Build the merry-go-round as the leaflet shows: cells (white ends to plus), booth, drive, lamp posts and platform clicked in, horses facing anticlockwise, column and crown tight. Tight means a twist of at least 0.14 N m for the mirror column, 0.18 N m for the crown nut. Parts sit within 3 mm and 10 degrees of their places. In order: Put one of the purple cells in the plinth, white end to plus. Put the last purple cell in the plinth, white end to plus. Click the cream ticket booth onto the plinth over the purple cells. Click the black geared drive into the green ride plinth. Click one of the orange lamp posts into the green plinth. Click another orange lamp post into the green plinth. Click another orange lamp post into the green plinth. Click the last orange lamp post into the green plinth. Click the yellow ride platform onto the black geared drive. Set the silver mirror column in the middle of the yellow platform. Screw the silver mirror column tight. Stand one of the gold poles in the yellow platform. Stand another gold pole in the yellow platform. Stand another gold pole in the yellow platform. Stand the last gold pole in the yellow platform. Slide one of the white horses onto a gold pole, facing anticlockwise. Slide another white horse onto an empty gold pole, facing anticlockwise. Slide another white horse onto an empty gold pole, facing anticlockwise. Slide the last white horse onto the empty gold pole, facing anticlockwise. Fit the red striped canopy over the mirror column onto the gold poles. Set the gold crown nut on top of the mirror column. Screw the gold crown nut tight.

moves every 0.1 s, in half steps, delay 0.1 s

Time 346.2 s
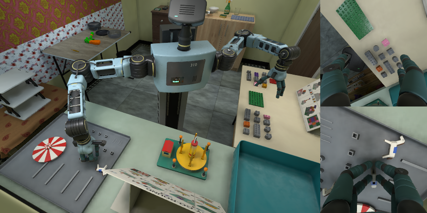C544 R418688354499600500498500400003t519491631i519510631m481512631r481489632e405615426 L658654443499600499554500416112t519566631i519434631m481434631r481566631e628607513

Rt500504500i500495500
Rt500502499i500497498m500495498r500505498
Rt500504497i500492496m500490496r500510496
Rt500508496i500487493m500484494r500515493
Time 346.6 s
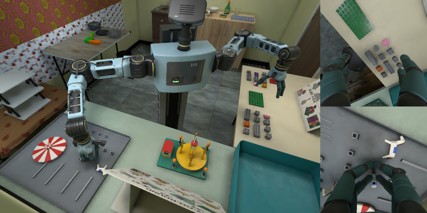C544 R418688354499600501498500400000t519494631i519507631m481513631r481490631e405615426 L658654443499600499554500416112t519566631i519434631m481434631r481566631e628607513

Rt500509495i500486492m500483493r500517492
Ri500486493
hold
hold
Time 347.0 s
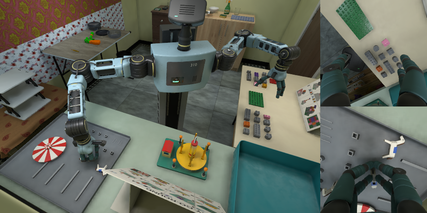C544 R418688354499600501498500400000t519495630i519506630m481511631r481491631e405615426 L658654442499600499554500416112t519566631i519434631m481434631r481566631e628607513

R500496502
R500488502
R500478500
R500470498
